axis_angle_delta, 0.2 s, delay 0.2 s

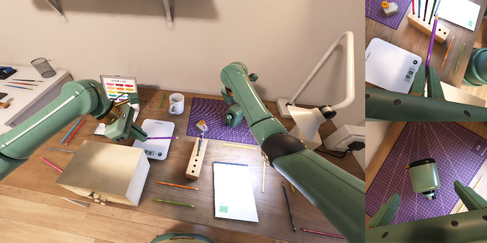R 641 -243 143, 21 -31 -93, -82 -57 0, 104. L 424 135 206, 1 -50 -87, -100 -3 0, 6. Base. Head 0 50. Camera 141 0 625, 64 0 -77, 0 -100 0

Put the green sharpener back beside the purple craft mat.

right position: 0.0 0.0 0.0
left position: 6.2 6.2 -0.9; rotation: -0.01 -0.01 1.00 20.6; gripper: 0.0
base: 0.0 0.0 0.0
